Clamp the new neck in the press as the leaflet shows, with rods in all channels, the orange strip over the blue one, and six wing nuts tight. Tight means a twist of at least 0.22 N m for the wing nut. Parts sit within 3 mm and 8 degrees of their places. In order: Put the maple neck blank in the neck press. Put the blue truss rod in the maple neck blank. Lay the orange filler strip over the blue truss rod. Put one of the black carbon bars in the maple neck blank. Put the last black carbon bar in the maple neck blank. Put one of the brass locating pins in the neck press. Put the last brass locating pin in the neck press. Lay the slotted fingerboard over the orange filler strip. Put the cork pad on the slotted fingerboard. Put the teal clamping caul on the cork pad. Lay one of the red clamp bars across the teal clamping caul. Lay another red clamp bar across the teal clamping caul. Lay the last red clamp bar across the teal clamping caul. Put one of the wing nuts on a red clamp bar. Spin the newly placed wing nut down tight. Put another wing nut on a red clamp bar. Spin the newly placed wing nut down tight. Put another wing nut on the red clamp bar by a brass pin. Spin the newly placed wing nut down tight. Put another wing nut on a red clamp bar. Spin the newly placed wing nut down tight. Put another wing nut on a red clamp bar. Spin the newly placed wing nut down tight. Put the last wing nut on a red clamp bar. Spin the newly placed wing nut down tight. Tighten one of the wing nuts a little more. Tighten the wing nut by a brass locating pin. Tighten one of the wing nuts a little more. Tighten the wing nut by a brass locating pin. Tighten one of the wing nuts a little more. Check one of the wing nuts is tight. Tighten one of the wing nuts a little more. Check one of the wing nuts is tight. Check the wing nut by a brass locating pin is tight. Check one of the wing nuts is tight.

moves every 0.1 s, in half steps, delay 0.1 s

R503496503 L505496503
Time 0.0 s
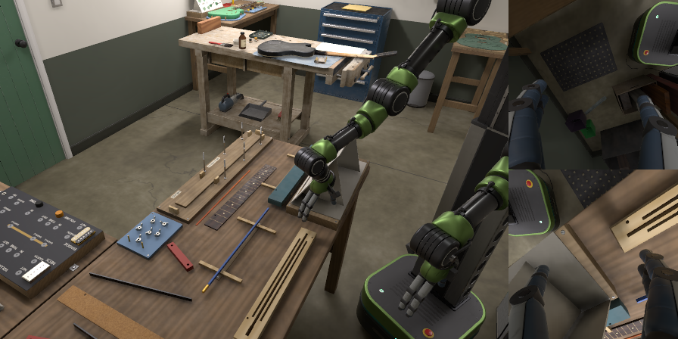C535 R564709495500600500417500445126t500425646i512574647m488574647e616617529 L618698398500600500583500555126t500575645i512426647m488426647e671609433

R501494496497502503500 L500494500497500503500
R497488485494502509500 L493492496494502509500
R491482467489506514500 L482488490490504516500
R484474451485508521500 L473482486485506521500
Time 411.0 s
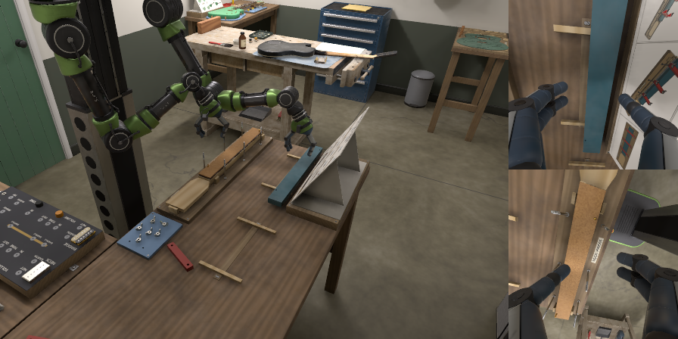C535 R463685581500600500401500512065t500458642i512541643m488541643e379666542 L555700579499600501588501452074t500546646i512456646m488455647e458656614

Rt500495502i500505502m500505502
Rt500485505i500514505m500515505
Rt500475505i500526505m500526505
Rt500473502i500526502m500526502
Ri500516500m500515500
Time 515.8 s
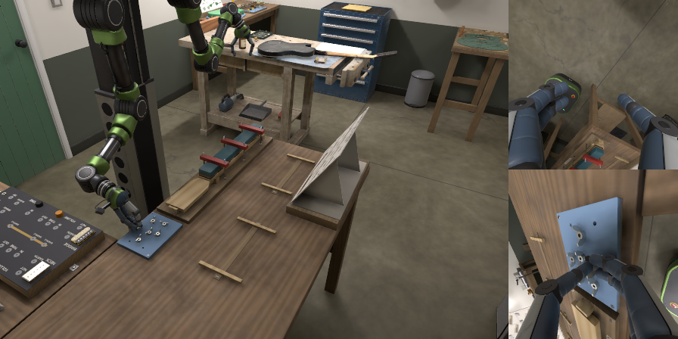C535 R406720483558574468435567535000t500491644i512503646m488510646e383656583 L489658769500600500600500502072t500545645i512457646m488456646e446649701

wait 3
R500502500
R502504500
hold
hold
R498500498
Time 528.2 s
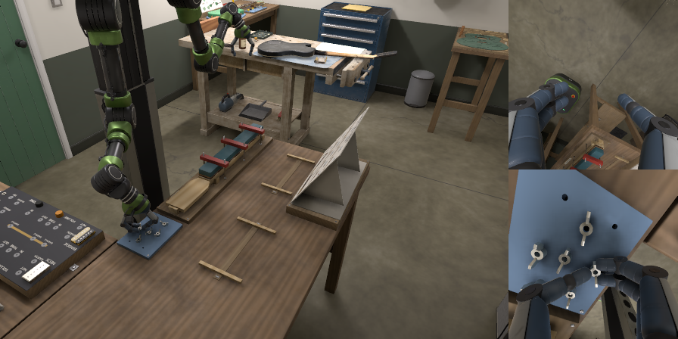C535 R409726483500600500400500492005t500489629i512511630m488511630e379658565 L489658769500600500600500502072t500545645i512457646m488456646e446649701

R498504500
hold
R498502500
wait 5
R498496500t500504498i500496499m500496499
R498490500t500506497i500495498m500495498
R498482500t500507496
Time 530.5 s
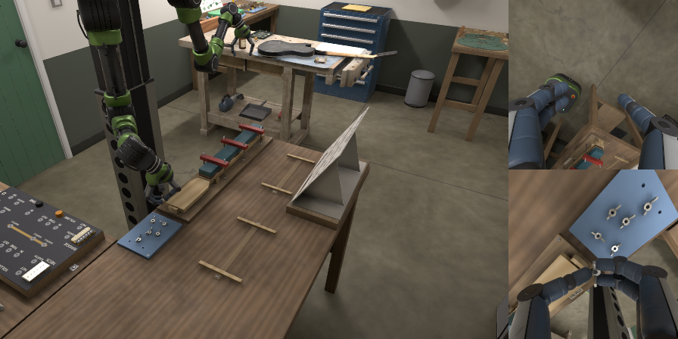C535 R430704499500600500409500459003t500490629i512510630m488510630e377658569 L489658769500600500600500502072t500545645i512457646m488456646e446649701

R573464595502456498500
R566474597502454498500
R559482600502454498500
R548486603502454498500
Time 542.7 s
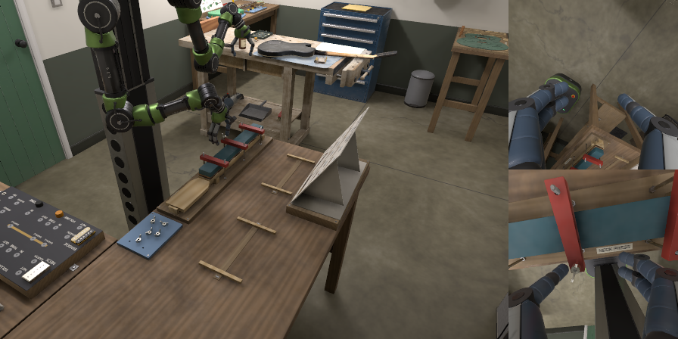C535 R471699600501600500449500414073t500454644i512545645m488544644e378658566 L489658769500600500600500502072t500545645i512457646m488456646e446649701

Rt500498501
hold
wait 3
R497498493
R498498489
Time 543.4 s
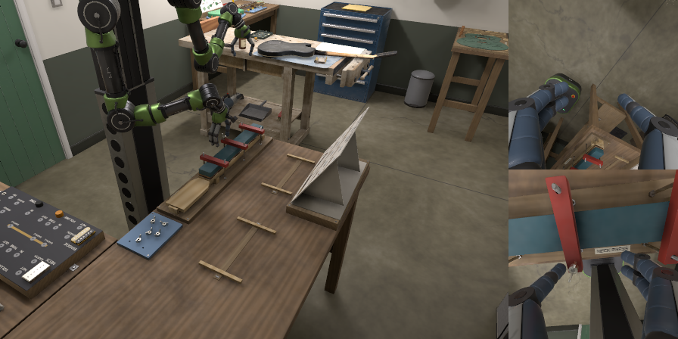C535 R471699599500600499452499412080t500451645i512548647m488548647e379658567 L489658769500600500600500502072t500545645i512457646m488456646e446649701

R499498485
R501498486
R501498486
R500498484
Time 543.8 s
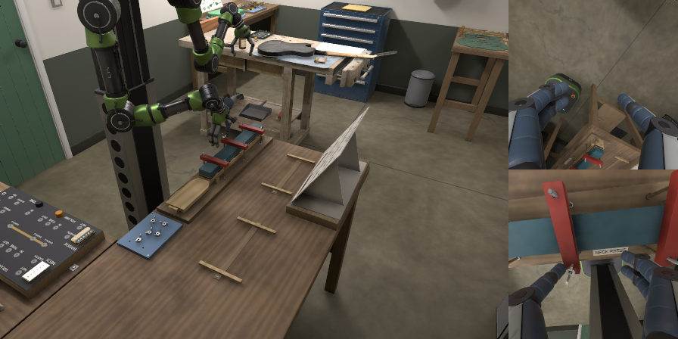C535 R471699597500600499452499412080t500451645i512548647m488548647e379658567 L489658769500600500600500502072t500545645i512457646m488456646e446649701

R498498483
R495498485
R493498486
R491500486
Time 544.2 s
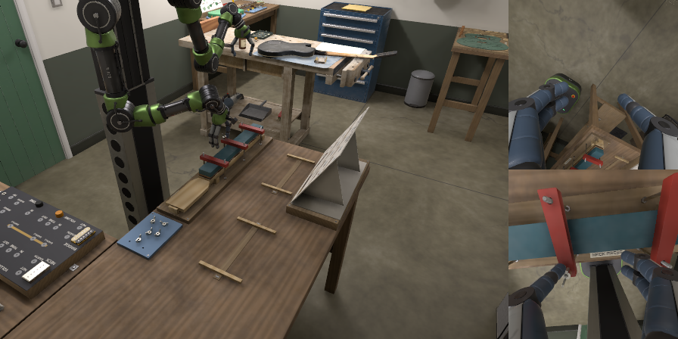C535 R471699595500600499452499412080t500451645i512548647m488548647e379658567 L489658769500600500600500502072t500545645i512457646m488456646e446649701

R489500487
R487500487
R484498488t500504500
R484498490t500505500
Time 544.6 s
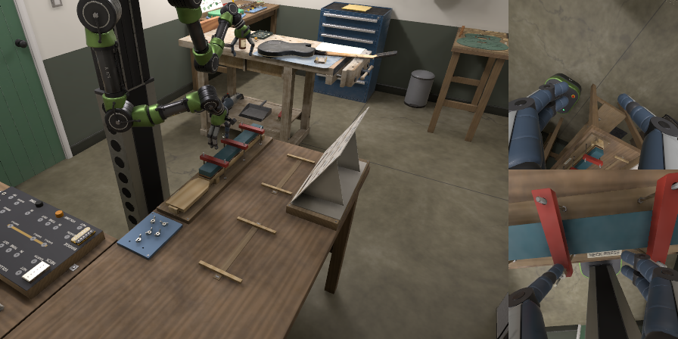C535 R470699593500600500452499412083t500448645i512548647m488548647e377658566 L489658769500600500600500502072t500545645i512457646m488456646e446649701

R481500494
R479500495t500506500
R478500497
R479502501t500505501
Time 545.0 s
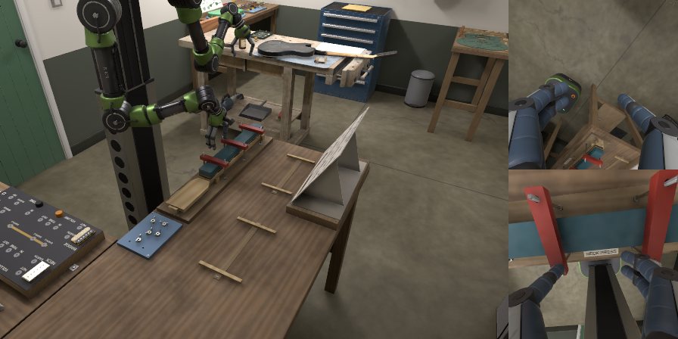C535 R468699592500600499451500413081t500449645i512548647m488548647e375658566 L489658769500600500600500502072t500545645i512457646m488456646e446649701

R481500504
R484500509
R485500511
R487500513t500499500
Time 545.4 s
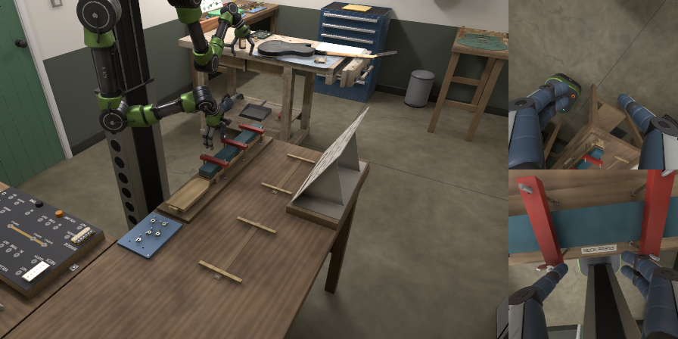C535 R465699592500600499452499413077t500454646i512548647m488548647e372658566 L489658769500600500600500502072t500545645i512457646m488456646e446649701

R491500514
R493500515t500497500
R494500515
R498500516t500496499
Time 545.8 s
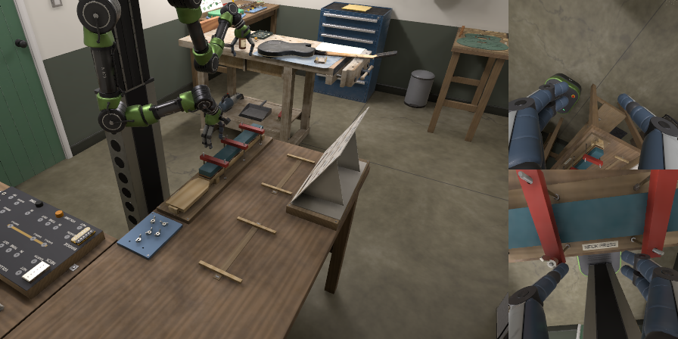C535 R464699594500600499451499413076t500455646i512548647m488548647e372658565 L489658769500600500600500502072t500545645i512457646m488456646e446649701

R500500516t500495499
R504500517t500494499
R507498516t500493500
R509498512t500493500
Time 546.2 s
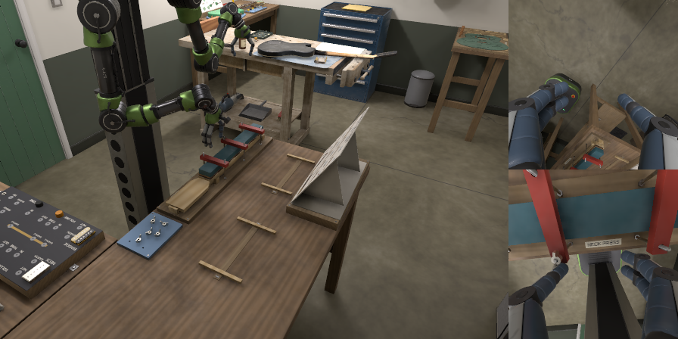C535 R464699597500600499452499412077t500454645i512548647m488548647e372658565 L489658769500600500600500502072t500545645i512457646m488456646e446649701

R512498511t500493500
R515498507t500493499
R515498506
R516498502
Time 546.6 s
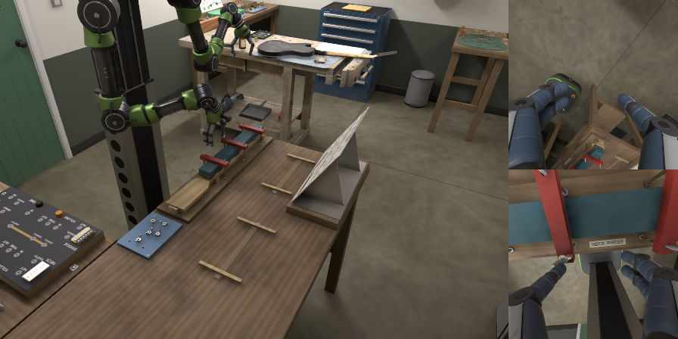C535 R466699599499600499452499412080t500451646i512548647m488548647e374658566 L489658769500600500600500502072t500545645i512457646m488456646e446649701

R516498500
R517498496t500498500
R516498491t500499500
R514498491t500501500
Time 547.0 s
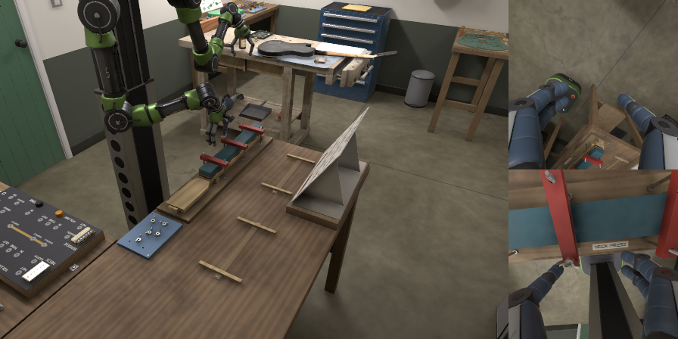C535 R468699599499600499452499412084t500447645i512548647m488548647e377658566 L489658769500600500600500502072t500545645i512457646m488456646e446649701

hold
Rt500503501
hold
Rt500503501
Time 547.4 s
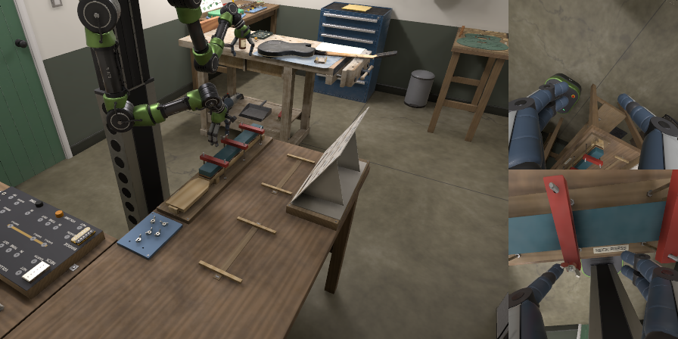C535 R470699599500600499452499412083t500447645i512548647m488548647e378658567 L489658769500600500600500502072t500545645i512457646m488456646e446649701

Rt500504500
Rt500504500
Rt500504500
Rt500504500
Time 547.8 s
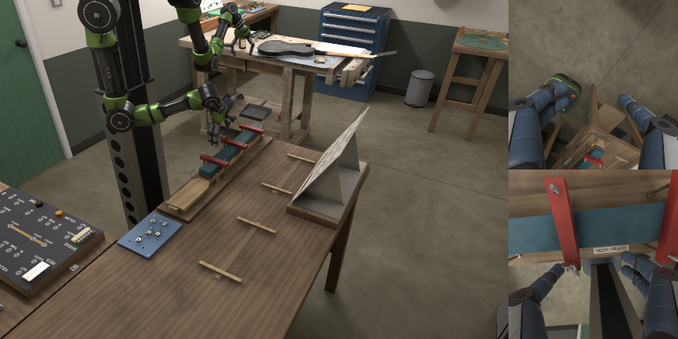C535 R470699599500600499452499412082t500449645i512548647m488548647e379658567 L489658769500600500600500502072t500545645i512457646m488456646e446649701

hold
R499500496t500504500
R500502490
R503502486t500504500
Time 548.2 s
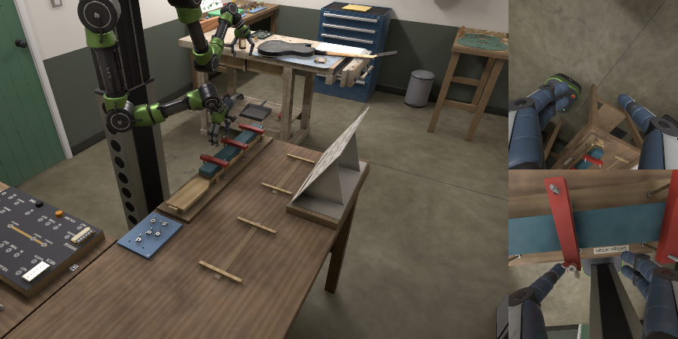C535 R470699599500600499452499412081t500450645i512548647m488548647e379658567 L489658769500600500600500502072t500545645i512457646m488456646e446649701

R504502484
R502500484
R500500484
R496500483
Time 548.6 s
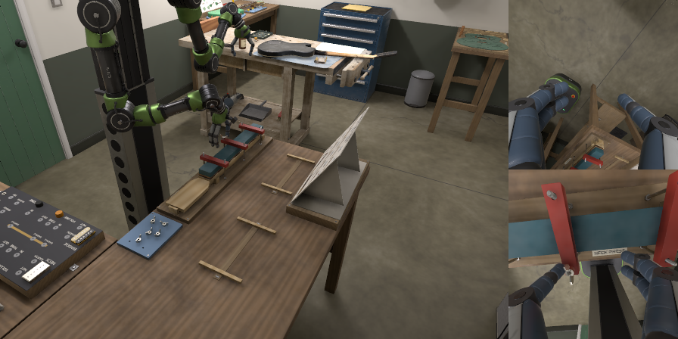C535 R471699597500600499452499412080t500451645i512548647m488548647e379658567 L489658769500600500600500502072t500545645i512457646m488456646e446649701

R494500482t500504501
R491498484
R489498485
R487500487
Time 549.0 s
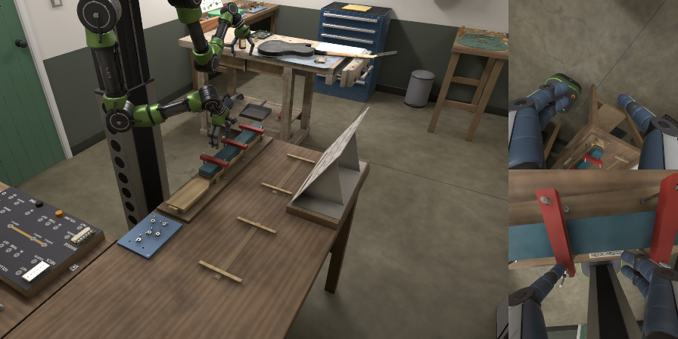C535 R471699594500600499452499412081t500450646i512548647m488548647e378658566 L489658769500600500600500502072t500545645i512457646m488456646e446649701

R484500488
R484500490t500504500
R481500494
R480500497
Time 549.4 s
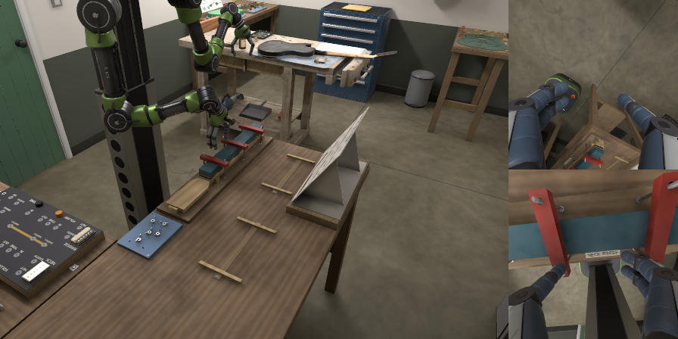C535 R469699592500600499452499412080t500451646i512548647m488548647e376658566 L489658769500600500600500502072t500545645i512457646m488456646e446649701

R479500501
R481500504
R482500506t500502499
R482500508
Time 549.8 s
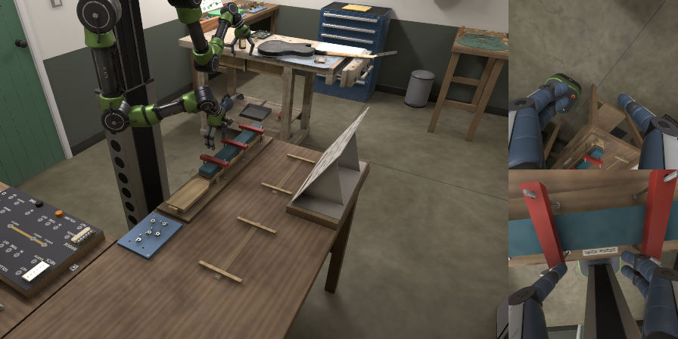C535 R467699592500600499452499413078t500453646i512548647m488548647e374658566 L489658769500600500600500502072t500545645i512457646m488456646e446649701

R483500511t500500499
R485500513t500499500
R487500513t500497500
R490500516
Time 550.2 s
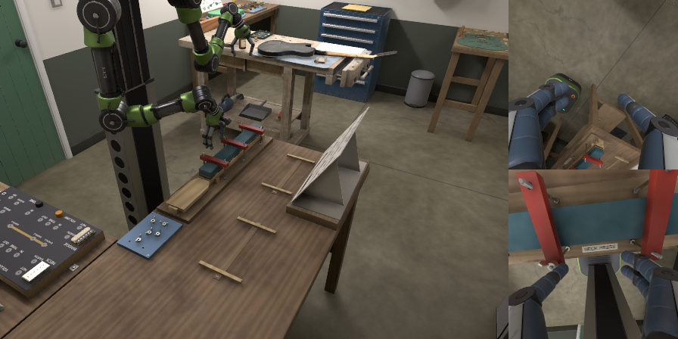C535 R465699593500600499451499413076t500455645i512548647m488548647e372658566 L489658769500600500600500502072t500545645i512457646m488456646e446649701

R492500517t500496500
R496500518t500495500
R498500516
R503500515t500494500
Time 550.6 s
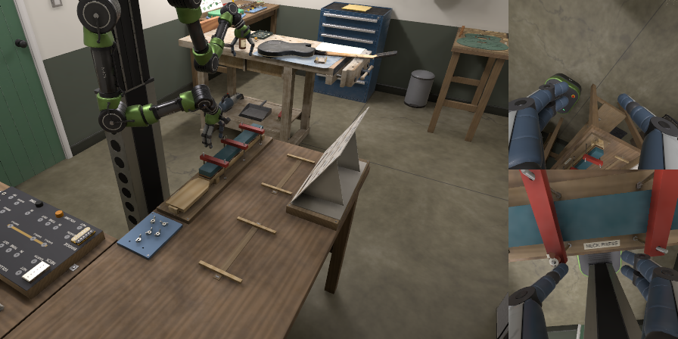C535 R464699596500600499451499413076t500454645i512548647m488548647e372658565 L489658769500600500600500502072t500545645i512457646m488456646e446649701

R505500515t500493500
R507498514
R512498511t500492500
R514498509
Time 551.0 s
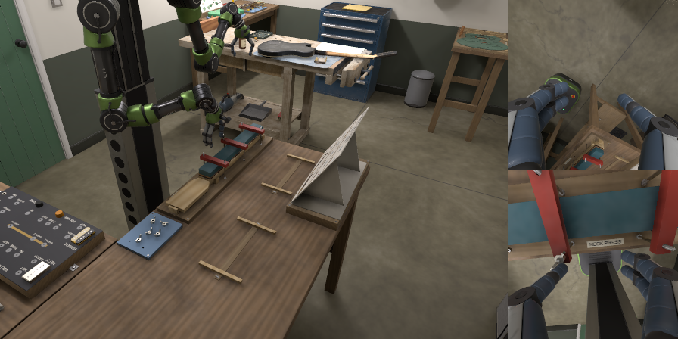C535 R465699598500600499452499412078t500453645i512548647m488548647e373658565 L489658769500600500600500502072t500545645i512457646m488456646e446649701

R515500506t500493500
R516500504
R515498499t500497500
R515498497
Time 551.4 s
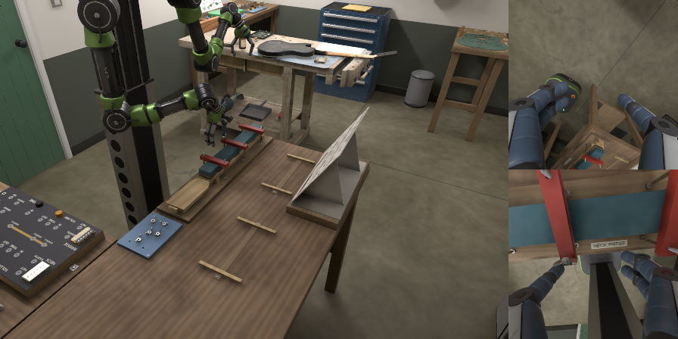C535 R467699599499600499452499412083t500448646i512548647m488548647e376658566 L489658769500600500600500502072t500545645i512457646m488456646e446649701

R513498495t500500499
R512500492t500501500
Rt500502500
Rt500502500
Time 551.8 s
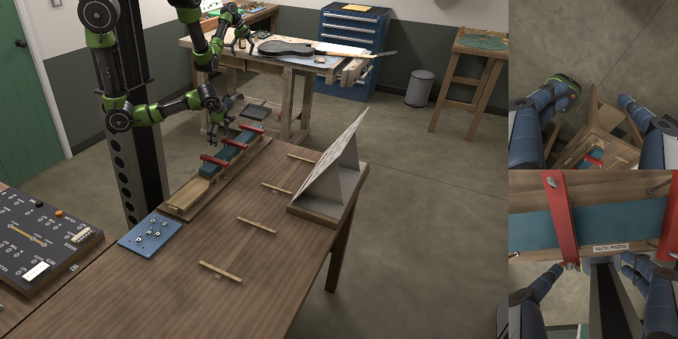C535 R469699599500600499452499412084t500447645i512548647m488548647e378658566 L489658769500600500600500502072t500545645i512457646m488456646e446649701

Rt500503500
Rt500503500
Rt500503500
Rt500504500
